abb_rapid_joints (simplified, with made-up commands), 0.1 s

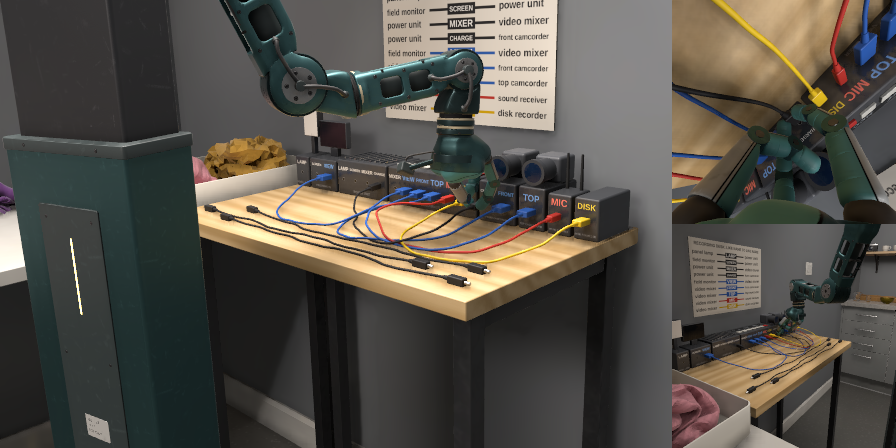R joints 41 17 81 -4 -103 -43, 448 -259 42, 55 1 -83, 83 1 56, 21, tips 0 29 104, 16 9 156, -7 4 152. Torso joints 773. Base. Camera -724 -786 355, 79 55 -26, 56 -83 -5
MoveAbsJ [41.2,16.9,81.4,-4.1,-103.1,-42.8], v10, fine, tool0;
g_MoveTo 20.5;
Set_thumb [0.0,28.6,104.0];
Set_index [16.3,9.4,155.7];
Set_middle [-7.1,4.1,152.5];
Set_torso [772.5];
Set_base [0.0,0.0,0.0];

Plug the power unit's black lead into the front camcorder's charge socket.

MoveAbsJ [40.9,17.5,80.4,-4.1,-102.8,-42.5], v40, fine, tool0;
g_MoveTo 6.0;
Set_thumb [0.0,28.7,104.7];
Set_index [8.6,5.0,152.5];
Set_middle [-0.5,-0.1,148.3];
